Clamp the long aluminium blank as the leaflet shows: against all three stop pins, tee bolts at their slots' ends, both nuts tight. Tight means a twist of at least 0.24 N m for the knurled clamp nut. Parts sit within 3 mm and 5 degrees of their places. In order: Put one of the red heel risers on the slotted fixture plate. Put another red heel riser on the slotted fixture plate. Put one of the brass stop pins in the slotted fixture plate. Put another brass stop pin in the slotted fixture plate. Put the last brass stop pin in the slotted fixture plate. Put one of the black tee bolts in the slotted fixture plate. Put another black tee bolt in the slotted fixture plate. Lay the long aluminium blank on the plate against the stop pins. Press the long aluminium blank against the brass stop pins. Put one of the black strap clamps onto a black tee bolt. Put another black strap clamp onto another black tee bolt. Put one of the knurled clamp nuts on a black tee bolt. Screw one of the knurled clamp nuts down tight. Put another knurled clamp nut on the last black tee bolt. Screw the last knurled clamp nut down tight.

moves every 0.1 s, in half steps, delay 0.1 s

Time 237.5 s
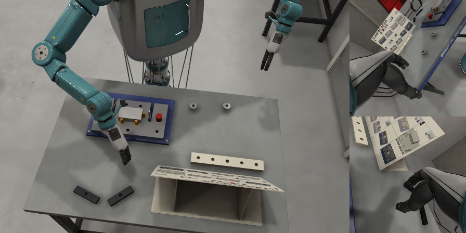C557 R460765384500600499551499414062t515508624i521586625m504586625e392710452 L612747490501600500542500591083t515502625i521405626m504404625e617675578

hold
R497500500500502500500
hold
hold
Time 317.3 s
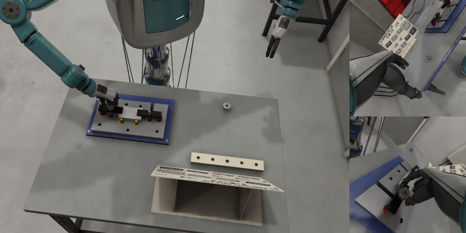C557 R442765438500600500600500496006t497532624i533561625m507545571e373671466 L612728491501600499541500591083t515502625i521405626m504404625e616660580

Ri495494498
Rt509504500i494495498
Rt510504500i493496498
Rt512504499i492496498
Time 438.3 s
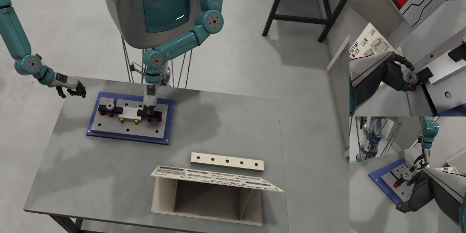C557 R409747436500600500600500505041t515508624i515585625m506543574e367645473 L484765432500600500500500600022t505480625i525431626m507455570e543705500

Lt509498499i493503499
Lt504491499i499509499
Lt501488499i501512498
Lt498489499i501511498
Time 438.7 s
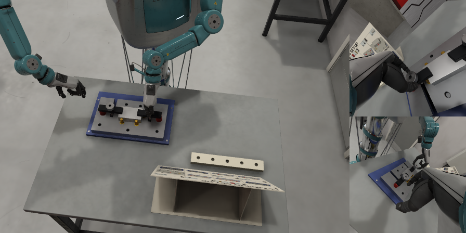C557 R409747436500600500600500505041t515508624i515585625m506543574e367645473 L484765432500600500500500600021t517480624i515433626m507456570e543705500

Lt497490499i502510498
Lt496489498i504510497
Lt495489498i505511497
Lt494488498i506511497
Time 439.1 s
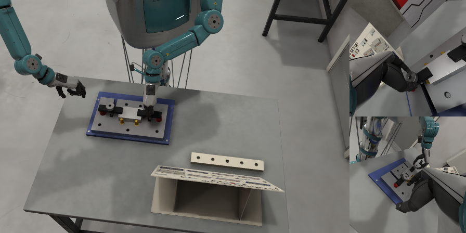C557 R409747436500600500600500505041t515508624i515585625m506543574e367645473 L483765432500600500500500600020t513479625i518434626m507455570e542705500

Lt494486498i506512497
Lt495485499i505513498
Lt496485499i502513497
Lt499486499i500513497
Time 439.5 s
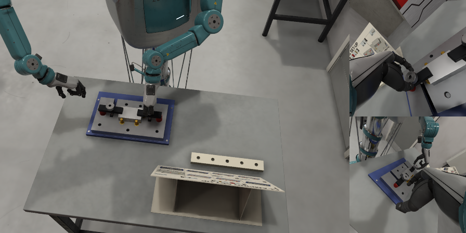C557 R409747436500600500600500505041t515508624i515585625m506543574e367645473 L483765432500600500500500600013t502475625i529438626m507455570e542705500

Lt496497500i503502500
Lt496501500i504499500
Li503497500
Lt501504500i499495500
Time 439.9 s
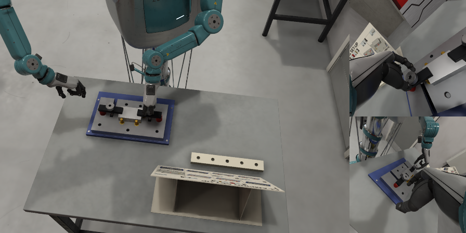C557 R409747436500600500600500505041t515508624i515585625m506543574e367645473 L484765432500600500500500600012t497474625i533438626m507455570e542705500

Lt509507500i491492500
Lt516508500i484492500
Lt517506500i484495500
Lt511501499i490501499
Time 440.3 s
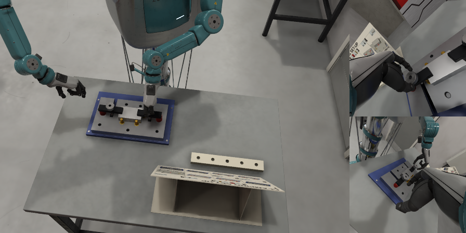C557 R409747436500600500600500505041t515508624i515585625m506543574e367645473 L484765432500600500500500600025t512482625i518429626m507455570e543705500

Lt505494499i497507499
Lt502489499i501512499
Lt499489499i502511499
Lt498490499i502510498
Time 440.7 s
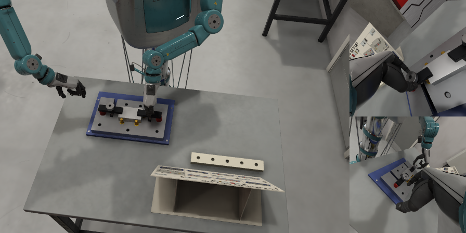C557 R409747436500600500600500505041t515508624i515585625m506543574e367645473 L484765432500600500500500600020t516479625i515434626m507456570e543705500

Lt497490498i503510497
Lt496489498i504510497
Lt494488498i505510497
Lt494487498i506511497
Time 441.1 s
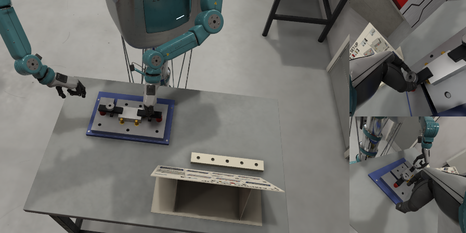C557 R409747436500600500600500505041t515508624i515585625m506543574e367645473 L484765432500600500500500600019t511479625i520434626m507455570e543705500

Lt494486499i505512498
Lt496485499i504513498
Lt498485499
Lt496495500i504503500
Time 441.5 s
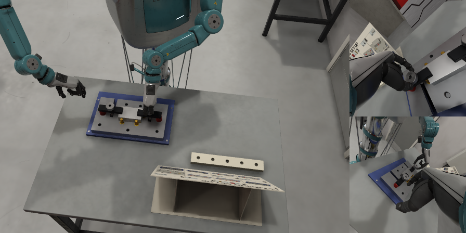C557 R409747436500600500600500505041t515508624i515585625m506543574e367645473 L483765432500600500500500600012t501474625i529439626m507455570e542705500

Lt496499500i504500500
Lt496501500i504498500
Lt499503500i501496500
Lt506506500i494493500
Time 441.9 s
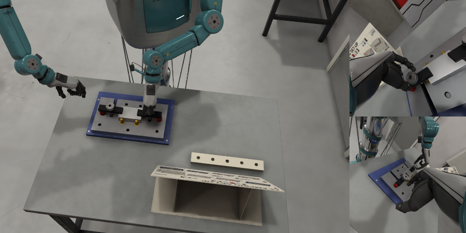C557 R409747436500600500600500505041t515508624i515585625m506543574e367645473 L484765432500600500500500600015t497476625i533436626m507455570e543705500

Lt514508500i487492500
Lt518507499i483494499
Lt514503499i488498499
Lt507496499i494504499
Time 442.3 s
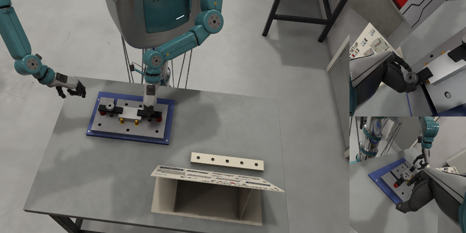C557 R409747436500600500600500505041t515508624i515585625m506543574e367645473 L484765432500600500500500600025t516482624i516430626m507455570e543705500

Lt502490499i499510499
Lt501488499i501512499
Lt498490499i502510498
Lt497490499
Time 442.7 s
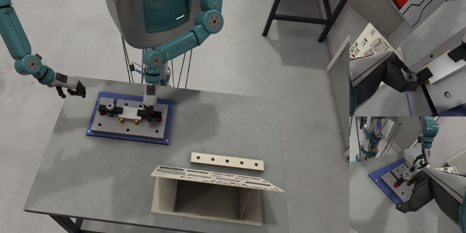C557 R409747436500600500600500505041t515508624i515585625m506543574e367645473 L484765432500600500500500600019t517479625i515434626m507456570e543705500

Lt495490498i503510497
Lt494489498i505510497
Lt494488498i506511497
Lt494487499i506512498
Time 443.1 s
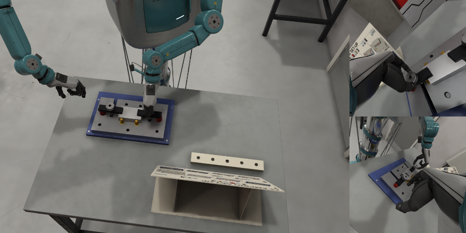C557 R409747436500600500600500505041t515508624i515585625m506543574e367645473 L484765432500600500500500600018t508478624i522435626m507455570e542705500

Lt495486499i504512498
Lt497485499i503512498
Lt499486499i500512497
Lt496497500i504501500
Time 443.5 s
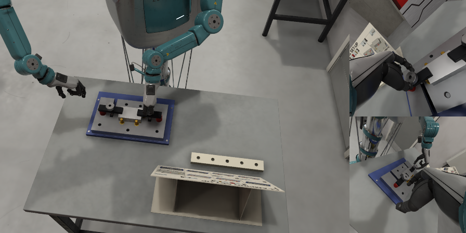C557 R409747436500600500600500505041t515508624i515585625m506543574e367645473 L483765432500600500500500600011t500474625i530440626m507455570e542705500

Lt495501500i504498500
Lt497502500i504497500
Lt503505500i498494500
Lt511508500i490492500
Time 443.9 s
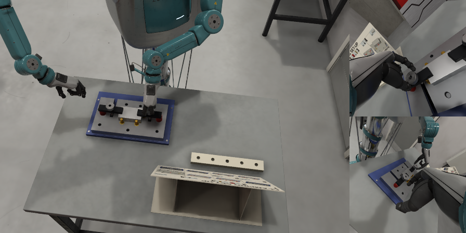C557 R409747436500600500600500505041t515508624i515585625m506543574e367645473 L484765432500600500500500600015t497476625i533436626m507455570e543705500

Lt517508500i483493500
Lt516505500i485496500
Lt510499499i491502499
Lt504492499i497508499
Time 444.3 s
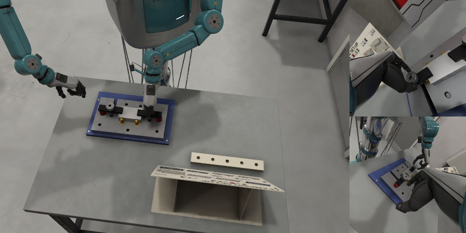C557 R409747436500600500600500505041t515508624i515585625m506543574e367645473 L484765432500600500500500600023t517481625i515431626m507456570e543705500

Lt501488498i501512498
Lt498489498i502511498
hold
Lt496490499i503510498
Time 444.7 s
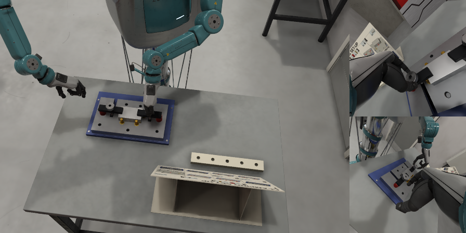C557 R409747436500600500600500505041t515508624i515585625m506543574e367645473 L484765432500600500500500600020t516479624i515433626m507456570e543705500

Lt495489498i504511497
Lt494488498i506511497
Lt494487498i506512497
Lt495486499i505512497
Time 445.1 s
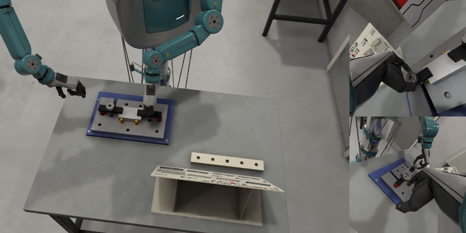C557 R409747436500600500600500505041t515508624i515585625m506543574e367645473 L484765432500600500500500600018t508478624i523435626m507455570e542705500

Lt496485499i503513497
Li501513497
Lt496496500i504503500
Lt496500500i504499500
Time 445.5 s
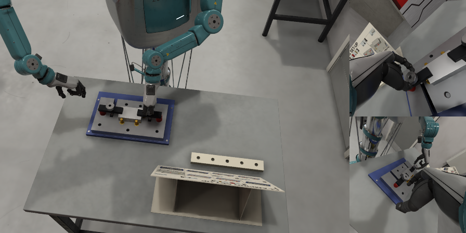C557 R409747436500600500600500505041t515508624i515585625m506543574e367645473 L483765432500600500500500600011t499474624i531440626m507455570e542705500

Lt496501500i504497500
Lt500503500i500496500
Lt508507500i493493500
Lt515508500i485492500
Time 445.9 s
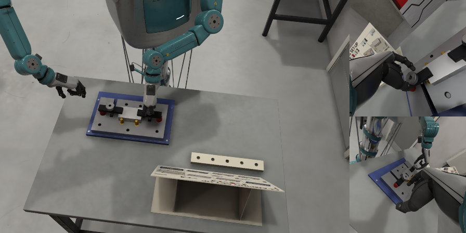C557 R409747436500600500600500505041t515508624i515585625m506543574e367645473 L484765432500600500500500600017t499477625i531435626m507455570e543705500

Lt517507500i483494500
Lt513502500i489499500
Lt507495499i496506499
Lt502489499i500511499
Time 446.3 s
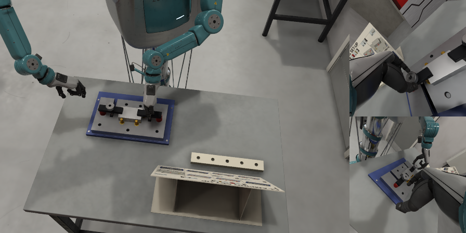C557 R409747436500600500600500505041t515508624i515585625m506543574e367645473 L484765432500600500500500600023t517481625i515431626m507456570e543705500

Lt500488498i501512498
Lt498490498
Lt497490499i503510498
Lt495490499i504510498
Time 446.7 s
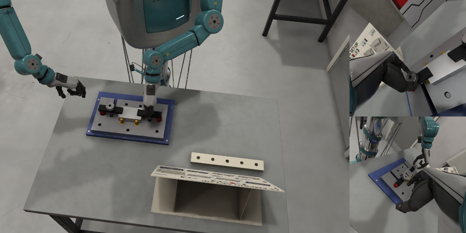C557 R409747436500600500600500505041t515508624i515585625m506543574e367645473 L484765432500600500500500600020t516479625i515433626m507456570e543705500

Lt494489498i506511497
Lt494487498i506512497
Lt494486498i506512497
Lt495485499i504513497
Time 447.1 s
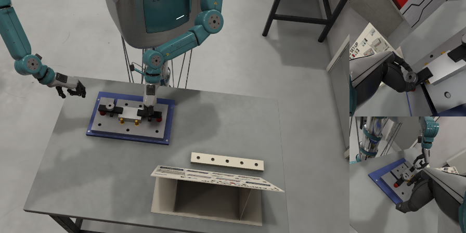C557 R409747436500600500600500505041t515508624i515585625m506543574e367645473 L483765432500600500500500600016t505477624i526436626m507455570e542705500

Lt497485499i502513497
hold
L501502498t496498500i503501500
Lt496501500i504497500
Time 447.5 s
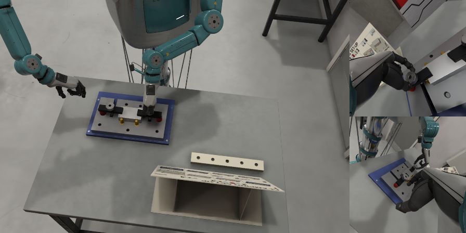C557 R409747436500600500600500505041t515508624i515585625m506543574e367645473 L483765432500600500500500600011t499474625i531440625m507455570e542705500

Lt497503500i502496500
Lt504506500i496493500
Lt512508500i488492500
Lt518507500i483493500
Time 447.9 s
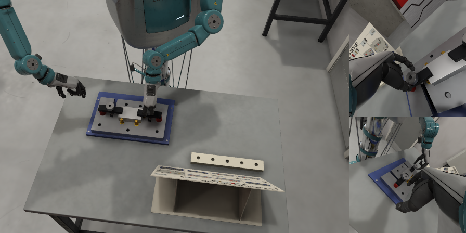C557 R409747436500600500600500505041t515508624i515585625m506543574e367645473 L484765432500600500500500600020t502479625i528432626m507455570e542705500

Lt515503499i486498500
Lt509497499i493503500
Lt503491499i499509499
Lt501488499i501512498
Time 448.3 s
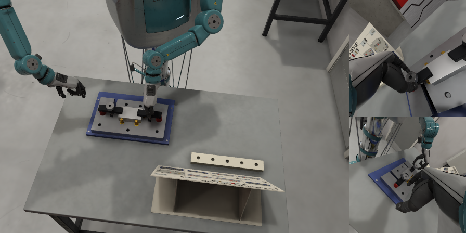C557 R409747436500600500600500505041t515508624i515585625m506543574e367645473 L484765432500600500500500600021t517480624i515433626m507456570e542705500

Lt498490499i501511498
Lt497490499i502510498
Lt496490499i503510498
Lt495489498i505510497
